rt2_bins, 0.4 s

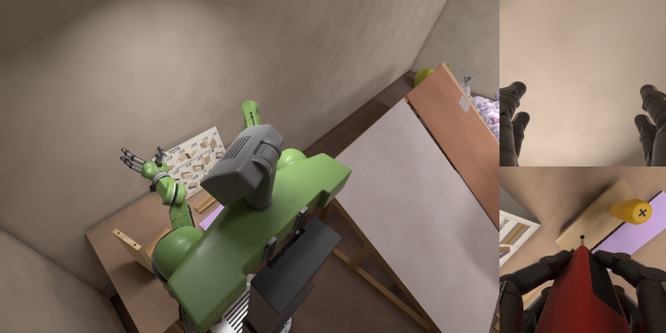R 537 -490 226, -2 -1 -100, -66 -75 2, 20, tips 19 -18 145, 18 19 146, -18 16 145, -18 -17 145. L 583 72 494, 100 -7 1, 6 89 46, 121, tips 19 68 149, 18 -68 149, -18 -69 149, -18 69 149. Base. Camera -171 251 1158, 47 -49 -74, -70 -71 3

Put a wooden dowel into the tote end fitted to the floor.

0 128 128 128 128 128 128 243 128 128 128 128 128 128 128 128 128 128 128 128 125 127 122 133 131 124 24 128 115 128 128 134 128 128 135 128 128 121 128 128 128 128
